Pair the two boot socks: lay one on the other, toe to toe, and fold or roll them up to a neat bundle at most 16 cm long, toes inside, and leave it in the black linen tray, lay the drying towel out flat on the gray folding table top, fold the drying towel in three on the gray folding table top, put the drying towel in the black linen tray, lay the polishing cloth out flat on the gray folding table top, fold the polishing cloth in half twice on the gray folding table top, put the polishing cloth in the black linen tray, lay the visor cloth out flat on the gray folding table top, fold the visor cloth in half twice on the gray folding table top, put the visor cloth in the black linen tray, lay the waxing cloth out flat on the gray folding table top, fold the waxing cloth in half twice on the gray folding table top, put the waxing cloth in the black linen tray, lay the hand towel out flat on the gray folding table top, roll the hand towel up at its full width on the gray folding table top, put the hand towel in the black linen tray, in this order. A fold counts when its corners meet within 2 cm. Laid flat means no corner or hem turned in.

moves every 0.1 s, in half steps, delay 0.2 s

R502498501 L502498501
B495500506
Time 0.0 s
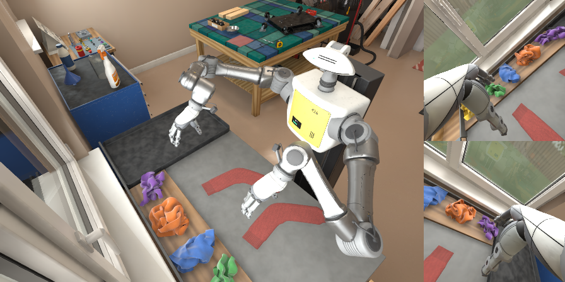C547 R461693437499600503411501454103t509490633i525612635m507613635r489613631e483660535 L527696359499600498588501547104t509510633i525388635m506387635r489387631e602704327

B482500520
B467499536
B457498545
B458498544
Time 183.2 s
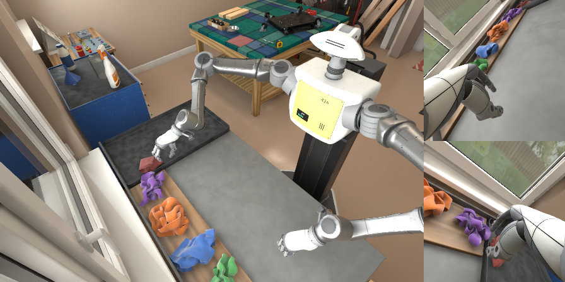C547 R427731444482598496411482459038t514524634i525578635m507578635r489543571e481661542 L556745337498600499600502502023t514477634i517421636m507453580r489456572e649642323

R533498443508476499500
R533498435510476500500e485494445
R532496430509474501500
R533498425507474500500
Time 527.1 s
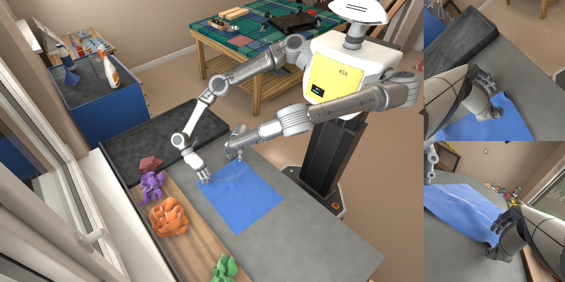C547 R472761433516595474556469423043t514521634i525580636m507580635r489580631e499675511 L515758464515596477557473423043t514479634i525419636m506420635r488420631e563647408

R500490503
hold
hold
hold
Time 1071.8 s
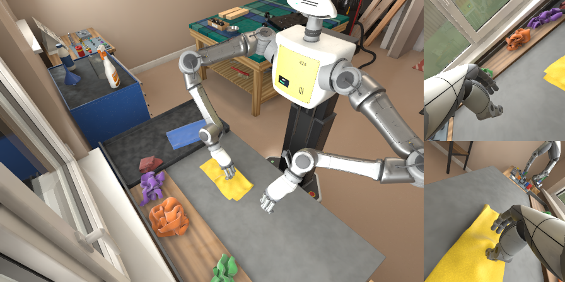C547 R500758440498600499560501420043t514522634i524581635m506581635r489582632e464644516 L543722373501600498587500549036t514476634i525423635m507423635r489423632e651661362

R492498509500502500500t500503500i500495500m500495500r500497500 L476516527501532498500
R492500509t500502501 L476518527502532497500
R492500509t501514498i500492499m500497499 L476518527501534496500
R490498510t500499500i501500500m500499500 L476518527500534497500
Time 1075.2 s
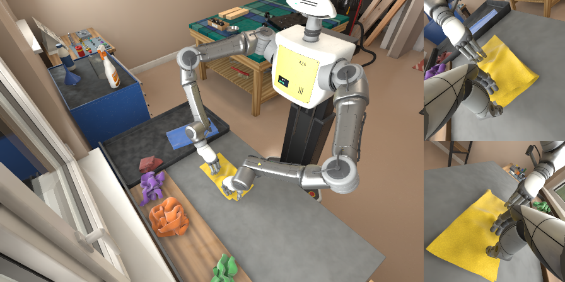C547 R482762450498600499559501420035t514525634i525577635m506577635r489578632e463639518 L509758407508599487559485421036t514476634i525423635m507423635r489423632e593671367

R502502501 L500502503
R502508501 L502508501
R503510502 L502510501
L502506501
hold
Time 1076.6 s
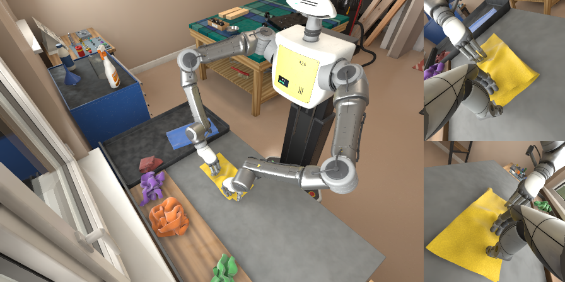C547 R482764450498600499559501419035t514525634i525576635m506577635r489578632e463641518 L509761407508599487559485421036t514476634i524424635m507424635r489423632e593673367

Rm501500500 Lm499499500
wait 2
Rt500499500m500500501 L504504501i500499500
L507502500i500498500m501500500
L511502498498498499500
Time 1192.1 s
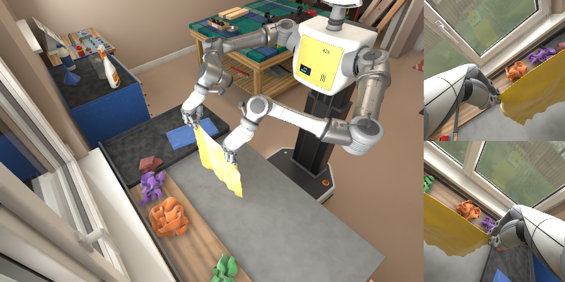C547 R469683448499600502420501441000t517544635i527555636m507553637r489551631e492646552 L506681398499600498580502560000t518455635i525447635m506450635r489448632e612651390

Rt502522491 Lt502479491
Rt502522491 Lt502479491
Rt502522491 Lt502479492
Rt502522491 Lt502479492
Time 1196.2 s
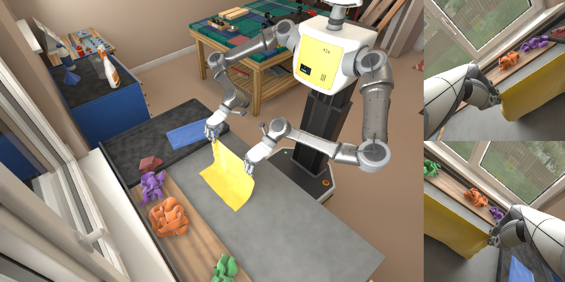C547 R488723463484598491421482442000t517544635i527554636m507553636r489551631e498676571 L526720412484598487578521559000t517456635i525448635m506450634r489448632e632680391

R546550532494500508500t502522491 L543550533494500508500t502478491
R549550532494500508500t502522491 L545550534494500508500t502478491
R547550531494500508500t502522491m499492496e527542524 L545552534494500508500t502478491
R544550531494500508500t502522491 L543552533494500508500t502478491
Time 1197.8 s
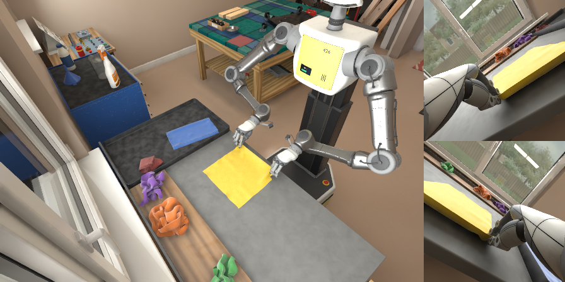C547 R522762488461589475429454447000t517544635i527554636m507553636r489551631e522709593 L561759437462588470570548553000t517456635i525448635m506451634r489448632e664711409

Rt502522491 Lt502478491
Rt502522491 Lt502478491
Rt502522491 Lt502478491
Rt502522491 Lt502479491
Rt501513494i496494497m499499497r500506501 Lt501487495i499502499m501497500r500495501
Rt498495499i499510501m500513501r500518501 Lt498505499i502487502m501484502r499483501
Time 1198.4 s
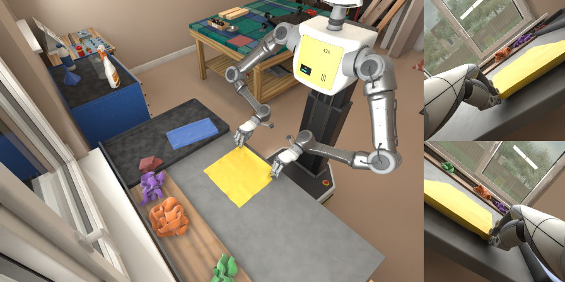C547 R522763489461588475429453448000t517544635i527554636m507553636r489551631e523710594 L561760437462587470570549552000t517456635i525448635m506451634r489448632e665712410

Rt497481500i499521500m500523500r500523501 Lt497519500i500477501m501470504r500477501
Rt496477500i499522499r500523500 Lt497521500i501475500m500475502r500477500
Rm500514499r500512499 Li499482498m500485499r500489499
Rt498488500i499507499m500507499 Lt498510500m500496498r500495499
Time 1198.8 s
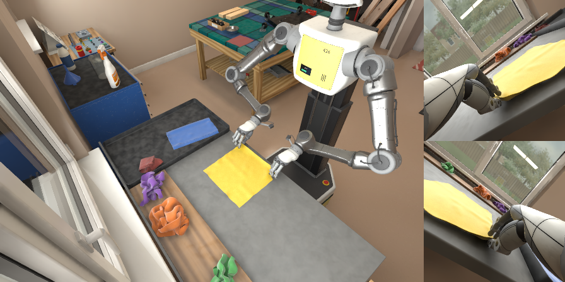C547 R522763489461588475429453448017t516535634i526568636m507569636r489571633e523710594 L561760437462587470570548552018t516466634i526434638m507429637r489430633e665712410

Rt498489501 Lt498509500i499498499
Rt498489501m500501500 Lt498510501
R502502501t498488501 Lt498510501
Rt498488501 L503502502t498510501
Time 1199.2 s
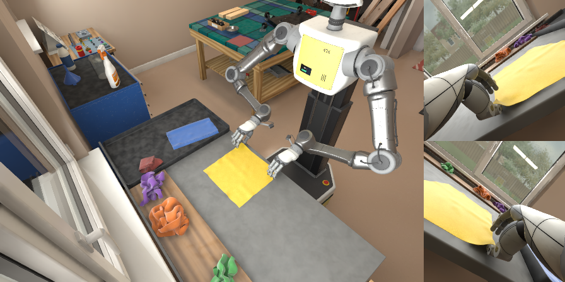C547 R522763488461588475429453448035t515528633i525579635m507579635r489579632e523710594 L561759437461587470570549552035t515473633i525421635m507421635r489421632e665712410

R508502506t498488502 L509504504t498510501
R514502512t498487502e499498504 L514504508t498511501
R512502511t498487502i500499500 Lt498512501
Rt498487501
Lt498513501
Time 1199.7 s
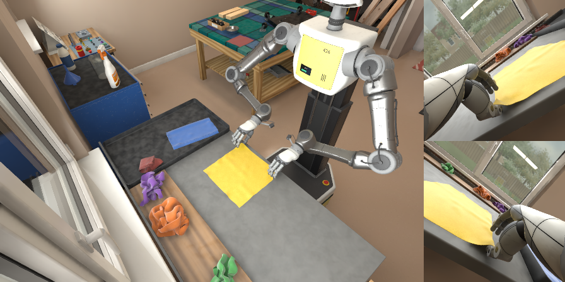C547 R523762489461588474429453448037t515525633i525579635m507578635r489579632e523710594 L562759438461587470570549552036t515474633i525421635m507421635r489421632e666712410

Rt498487501
L503504502t498513501
R505506506 L509502504t498514502
R511504512t498487501 L515502506
R513502519t498486501 L521502508
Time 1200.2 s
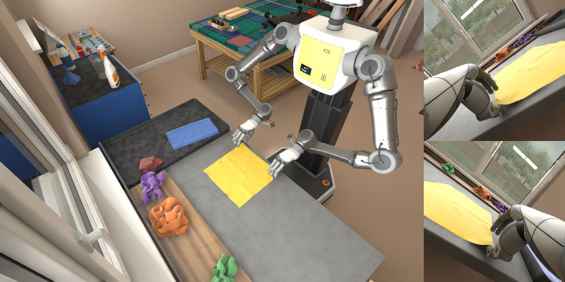C547 R524762490461588474429453448038t514524634i525578635m507578635r489579632e523710594 L562759438462587470570549552037t514475633i525421635m507421635r489421632e666712410

R516500523 L525500510t498513501
R514498522501500498500 L523498506501500498500
R509494519502500497500 L520494502502500497500
R506490516503500495500t499492501 L518488498503500495500
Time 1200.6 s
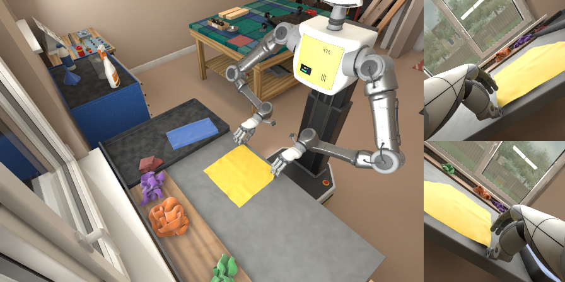C547 R526761493461588475429453448041t514521634i525578635m507578635r489579632e524710597 L566758440461587470570549552041t514478635i525421635m507421635r489421632e669712410

R503482517503500495500t501505500 L517482497503500495500t501497500e505484486
R500478517503500495500t502510500 L515480496503500495500t502490499
R499478516503500495500t502510499 L513478495503500495500t502490499
R496474517505500496500e481478509 L513472492503500495500
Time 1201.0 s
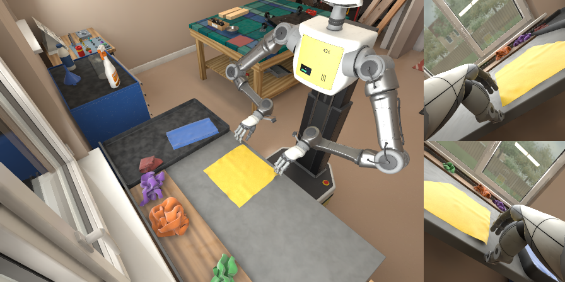C547 R527759496464590476427457447050t512512635i525578635m507578635r489579632e524708600 L570756439464589473571545554050t512488635i525421635m507421635r489421632e671710409

R495472514505500496500 L511470491503500495500t500497500
R495476511503500495500t500501500 L511474491502500494500
R496482509 L507480493
R498488506501500498500 L505488496
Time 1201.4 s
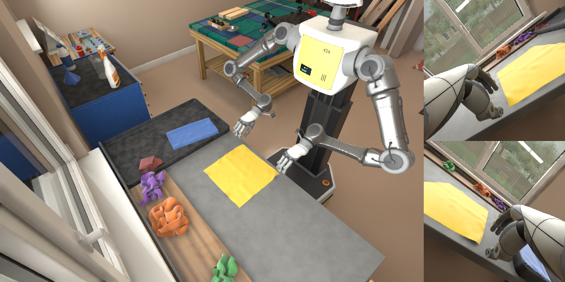C547 R527754500467592479426461445040t514522634i525578635m507578635r489579632e521704602 L572751438468591475573541555041t514478634i525421635m507421635r489421632e673706406

L502496501500500500500
hold
hold
R501496498501494498500 L492494494501506498500
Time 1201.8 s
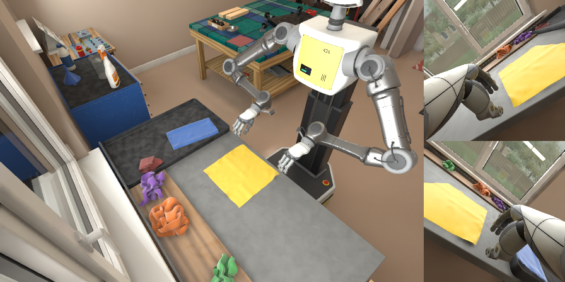C547 R526752501469593480425463445039t514523634i525578635m507578635r489579632e520702604 L573749437469592476574539555040t514477634i525421635m507421635r489421632e674705404

R502492494504486498500 L480490486501514496500
R502490490507478497500 L469486478502522494500e482450460
R503488485507472497500 L462484474502528494500
R501488484506470495500 L458482473503530492500
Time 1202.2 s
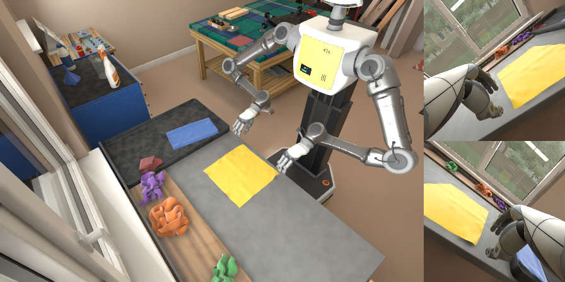C547 R526751500470593480428464441039t514523634i525578635m507578635r489579632e518700604 L571748436470593478577538552040t514477634i525421635m507421635r489421632e673702402

R503490482506468495500e463450496 L457482475501532491500
R505490482506468495500 L456484476501532491500
R505492482506468495500 L454486478503532492500e466438464
R507492480509468494500 L453488479503532492500
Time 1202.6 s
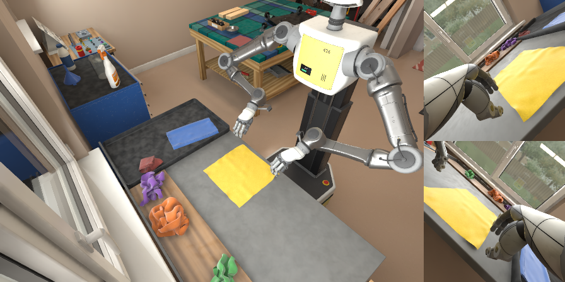C547 R527750497477595480441470425039t514523634i525578635m507578635r489579631e512692604 L562745430471595485588532534040t514477634i525421635m507421635r489421632e668690393

R507492480509470494500 L452490481503530492500
R508494479506470495500 L452490481501530491500
R506496477506468495500 L454490482501532491500
R506496477506468495500e470454469 L454492482503532492500
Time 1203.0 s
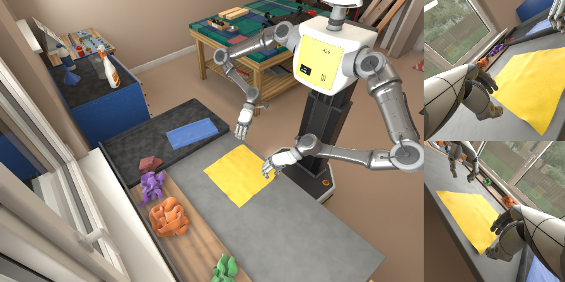C547 R528748492485597482459477412039t514523634i525578635m507578635r489579632e505683601 L552743425475596492596526514040t514477634i525421635m507421635r489421632e661678387

R511496478508470496500 L454496482504530491500
R511494478508470496500 L453498484502530490500
R509496477509468494500 L454496485501530491500
R509498477508468496500 L454496489499530494500
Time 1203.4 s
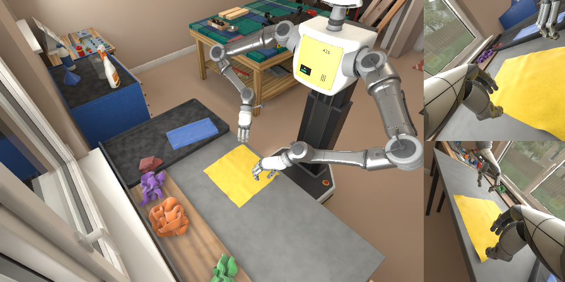C547 R530748488492598484480483404039t514523634i525578635m507578635r489579632e500675595 L542743422480598499598520492040t514477634i525421635m507421635r489421632e650667383

R512498476506468499500 L451498493499528494500
R513502475504470501500 L449502496497528493500
R515506472506470502500 L448506498496526495500
R515510472506468502500 L446512501496526495500
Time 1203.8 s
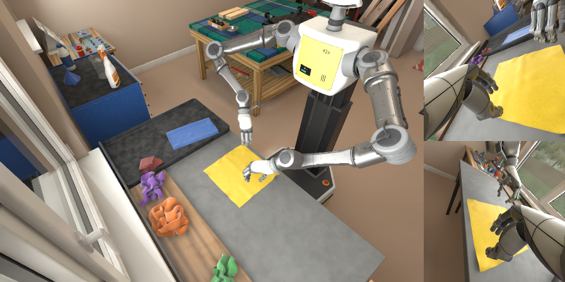C547 R532748483497599488502488401039t514523634i525578635m507578635r489579632e495666586 L532743419486599503594514470040t514477634i525421635m507421635r489421632e633654383

R518512471506468502500 L446516504496526495500
R519514469507468500500 L445516508496526495500
R519514469507470500500 L445520513496526495500e398494565
R517516468506470502500 L440522516495526497500
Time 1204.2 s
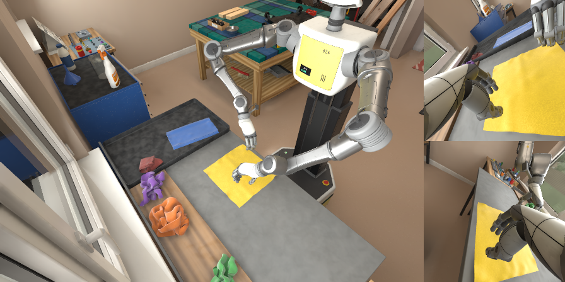C547 R535750477498600492525493404039t514523634i525578635m507578635r489579631e492660573 L521746419491599504587510452040t514477634i525421635m507421635r489421632e612644390

R520520468506468502500 L439522521493528495500
R521522466506468502500 L438524522496528495500e419548585
R520520468506470502500 L441524522496526495500e436576580
R520516472504476501500 L453524518495520497500
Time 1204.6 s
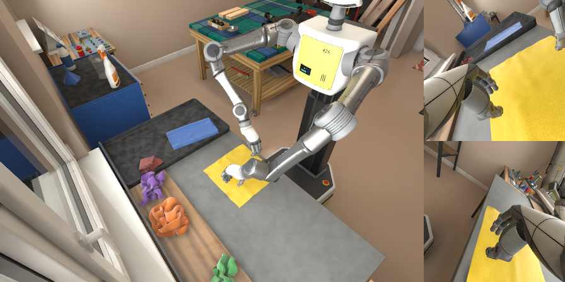C547 R539755470498600496547497412039t514523634i525578635m507578635r489579631e493653555 L508751421495600502576505435040t514477634i525421635m507421635r489421632e591645404

R517512480503482502500 L468516514497514498500e474576555
R511506491502490501500 L486506510
R505500496 L498500503
L502498501499500502500
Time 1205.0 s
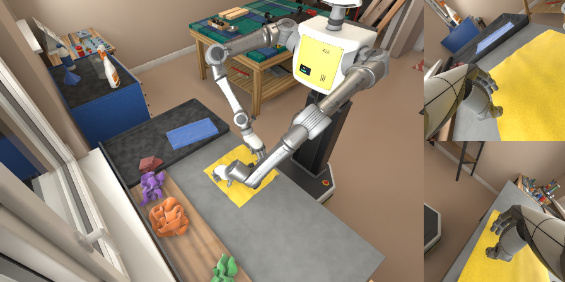C547 R542759464498600499563501422039t514523634i525578635m507578635r489579631e496648539 L497756425498600501565502424040t514477634i525421635m507421635r489421632e581658417

hold
L504498501
R502500501 L504498501
R502508501 L504506501
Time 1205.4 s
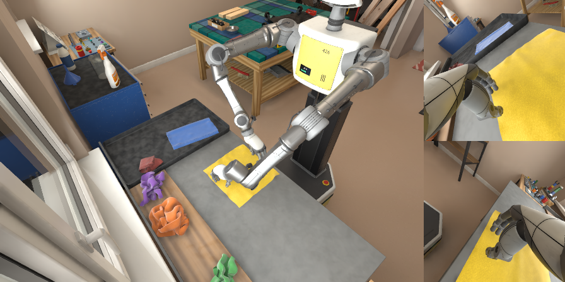C547 R543759464498600499564501423039t514523634i525578635m507578635r489579631e497648537 L496756425498600500564501423040t514477634i525421635m507421635r489421632e581660419

R502516501 L504514501
R503520500 L503520502e503552520
R503520500 L503520502
R503514502 L504512501
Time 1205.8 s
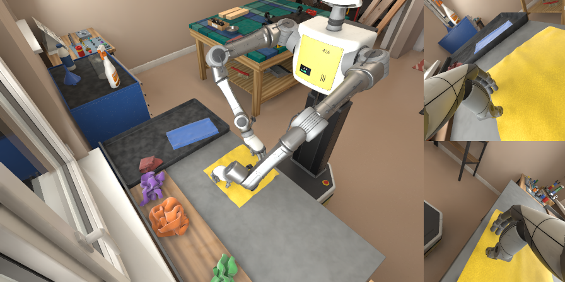C547 R542761464498600499564501423039t514523634i525578635m507578635r489579631e497649537 L496759425498600500564502423040t514477634i525421635m507421635r489421632e581663419

hold
hold
hold
hold
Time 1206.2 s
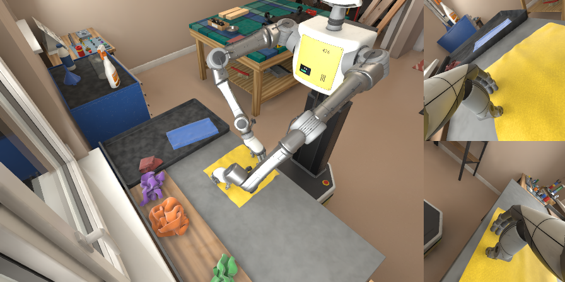C547 R543764464498600499564501423039t514523634i525578635m507578635r489579631e497652537 L496761425498600500564502423040t514477634i525421635m507421635r489421632e581668421

hold
L508496503
L509494504
hold
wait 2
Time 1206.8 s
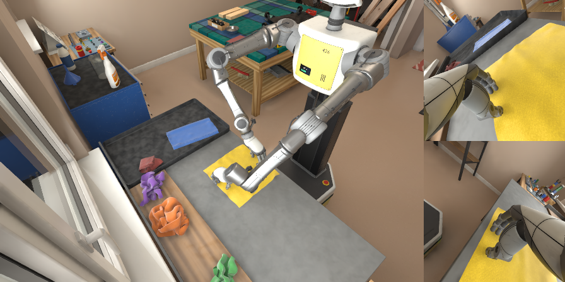C547 R543764464498600499564501423039t514523634i525578635m507578635r489579631e497652537 L496761425498600500564502423040t514477634i525421635m507421635r489421632e581667420

L504500501
R502502501 L504502501
R502504501 L506504502
R503506500 L506504502
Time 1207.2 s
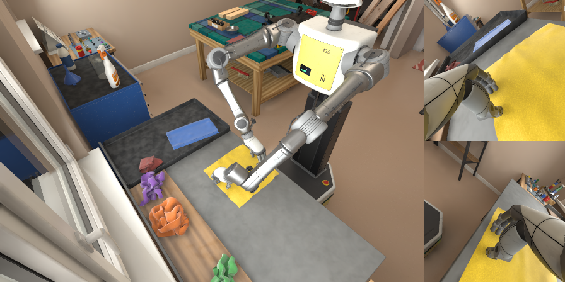C547 R543764464498600499564501423039t514523634i525578635m507578635r489579631e497652537 L496761425498600500564502423040t514477634i525421635m507421635r489421632e581667420

R502506501 L506504502
R502506501 L506506502
Ri500501501m500501500
Rt500501500
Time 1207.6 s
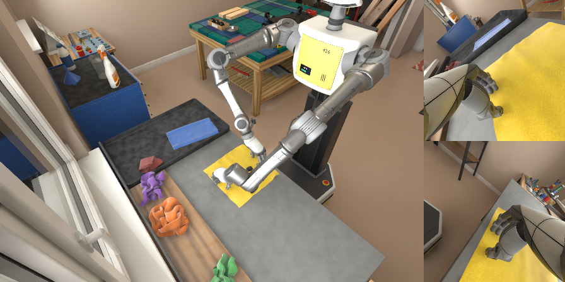C547 R543765464497600499564501423039t514522634i525578635m507578635r489579631e497653537 L496762425498600500564502423040t514477634i525421635m507421635r489421632e581669421

hold
Li500500501
Ri500502500
Ri500503500
hold
Rt500501500 Lt500500499i501499500
L506506502502500501500
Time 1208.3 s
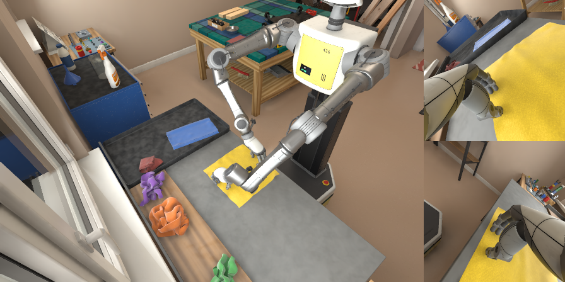C547 R543765464498600499564501423039t514522634i525578635m507579635r489579631e497653537 L496762425498600501564502423039t514477634i525422636m507421635r489421632e581669422

Ri501503501 Lm499500501
Rt500502500 Lt500499500
R502504501 L506504502t500501500
Lt500496500i500503500m500501500r500504500
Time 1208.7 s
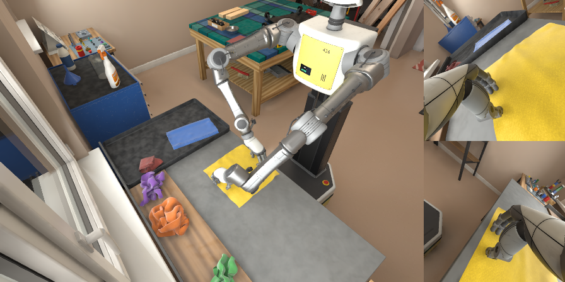C547 R543765464497600499564501423039t514523634i525578635m507579635r489579631e497653537 L496762425497600502564503423040t514478633i525422635m506422635r489421632e582670421

Lt500491499i499505499m500502499r500506500
Lt500491499
Lt500494500m500502500r500504500
Rt500500499 Lt500498500
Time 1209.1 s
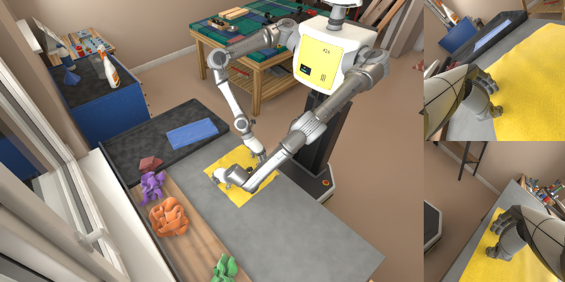C547 R543764464498600499564501423038t514524634i525578635m507579635r489579631e497653537 L496762425497600501564503423034t514475633i525425635m506423635r489426632e582670421

Lr500502500
Ri500504501 Lt500501500i500500501r500502500
R503506502500500500500t500499500 Li500499501
Rt500499501 L508504503498500499500
R500506503500500500500
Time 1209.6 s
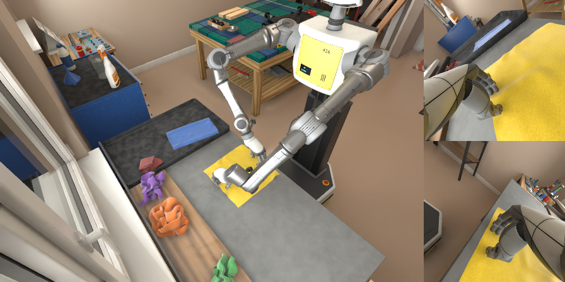C547 R543765464498600499564500423038t514524633i525578635m507579635r489579631e497653537 L496762425497600501564502423031t515473633i524427635m506425635r489429632e582669421

L506506502
Ri500505500
R502504501 Lt500501500
Rt500498500
